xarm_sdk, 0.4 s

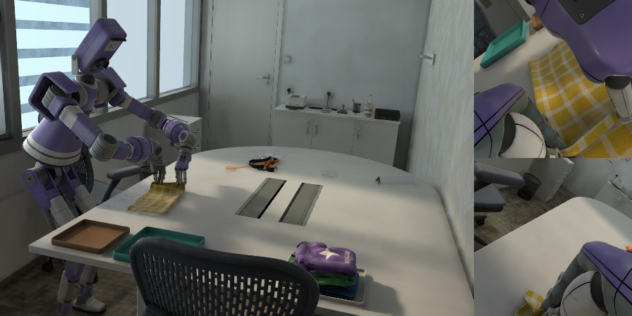R 373 138 50, 0 3 -100, -15 99 3, 0, tips 14 37 125, 20 51 126, 5 52 127, -13 47 122. L 489 156 51, 0 3 -100, -18 98 3, 0, tips 15 -38 126, 20 -52 126, 4 -51 126, -13 -47 121. Base. Camera 1363 -1917 782, -26 93 -26, 96 29 6
right.set_servo_cartesian([372.8, 137.7, 49.7, 178.2, 0.3, -171.2])
right.set_gripper_position(0)
right.move_thumb(13.5, 37.2, 125.3)
right.move_index(19.8, 50.7, 125.7)
right.move_middle(4.6, 51.7, 126.7)
right.move_ring(-12.8, 46.7, 121.9)
left.set_servo_cartesian([489.0, 156.0, 50.6, 178.0, 0.1, -169.9])
left.set_gripper_position(0)
left.move_thumb(14.7, -37.8, 125.7)
left.move_index(20.3, -52.0, 126.1)
left.move_middle(4.4, -50.6, 125.9)
left.move_ring(-12.8, -47.3, 121.2)
base.move(0.0, 0.0, 0.0)

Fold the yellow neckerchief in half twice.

right.set_servo_cartesian([372.2, 137.2, 52.3, 178.2, 0.0, -171.1])
right.move_thumb(16.5, 55.9, 118.4)
right.move_index(19.5, 38.8, 120.8)
right.move_middle(4.7, 44.7, 123.2)
right.move_ring(-12.8, 47.1, 121.5)
left.set_servo_cartesian([489.8, 155.3, 53.3, 178.0, 0.1, -169.9])
left.move_thumb(17.1, -57.6, 118.9)
left.move_index(20.2, -41.1, 122.2)
left.move_middle(4.7, -45.1, 123.2)
left.move_ring(-12.8, -47.2, 121.2)
base.move(-0.1, 0.0, 0.0)
